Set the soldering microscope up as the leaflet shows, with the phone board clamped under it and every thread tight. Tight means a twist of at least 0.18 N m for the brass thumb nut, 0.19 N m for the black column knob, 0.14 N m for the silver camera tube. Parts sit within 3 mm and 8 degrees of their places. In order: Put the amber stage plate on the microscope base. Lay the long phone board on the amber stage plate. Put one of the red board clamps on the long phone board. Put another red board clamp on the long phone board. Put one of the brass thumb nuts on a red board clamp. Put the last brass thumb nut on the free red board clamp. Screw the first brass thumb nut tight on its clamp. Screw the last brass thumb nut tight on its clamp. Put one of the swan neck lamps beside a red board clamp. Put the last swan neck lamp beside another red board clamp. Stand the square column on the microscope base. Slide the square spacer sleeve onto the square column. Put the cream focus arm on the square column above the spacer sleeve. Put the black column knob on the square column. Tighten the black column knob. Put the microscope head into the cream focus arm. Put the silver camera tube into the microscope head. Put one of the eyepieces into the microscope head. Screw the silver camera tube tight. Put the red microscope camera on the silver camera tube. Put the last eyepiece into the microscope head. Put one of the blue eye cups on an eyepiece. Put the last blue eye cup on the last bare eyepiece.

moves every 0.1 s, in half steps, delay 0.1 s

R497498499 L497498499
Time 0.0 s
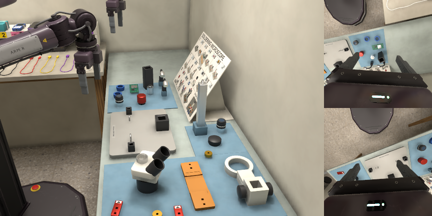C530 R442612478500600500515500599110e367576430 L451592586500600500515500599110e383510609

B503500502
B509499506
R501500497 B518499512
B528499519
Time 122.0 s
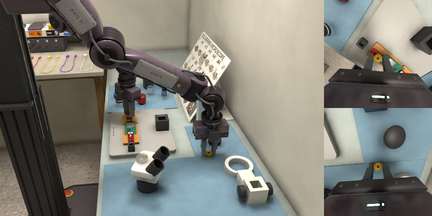C530 R542666451500600500599500513024e465566440 L469657504500600500552500414025e402572556

L499498498502576499500
L499498498500576500500
L499498498500574500500
L499498498500574500500
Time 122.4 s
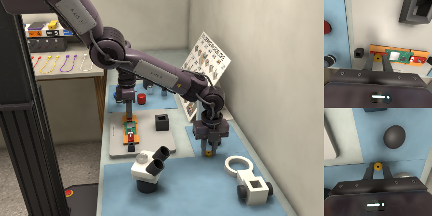C530 R542666451500600500599500513024e465566440 L469657504500600500495500400025e410572561

L499498498500574500500
L499498498500574500500
L499498498500574500500
L499498498500574500500
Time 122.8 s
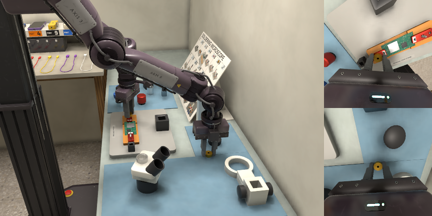C530 R542666451500600500599500513024e465566440 L469657504500600500441500419025e420570566

L499498498499574498500
L496498498499574498500
L497498499500574500500
L497498499500574500500
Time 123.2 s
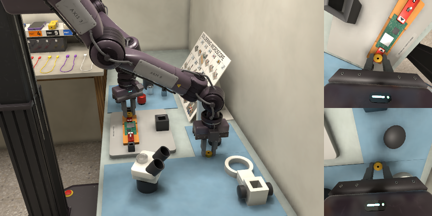C530 R542666451500600500599500513024e465566440 L469657504500600500409500458025e431567570

L497500499500574500500
L497500499500574500500
L497500499500572500500
L497498499500574500500
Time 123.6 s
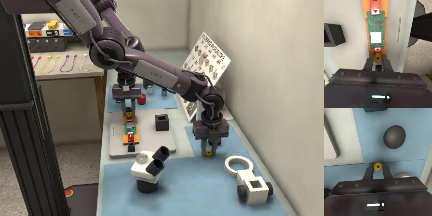C530 R542666451500600500599500513024e465566440 L468658504500600500401500514025e440563572

L497498499500572500500
L497498499502558499500
L497498499502544499500
L497498499500540500500
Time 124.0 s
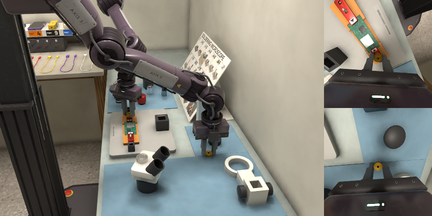C530 R542666451500600500599500513024e465566440 L468658504500600500420500560025e451557573

L499498498500538500500
L498498497501538502500
L499498498500534500500
L499498498500518500500
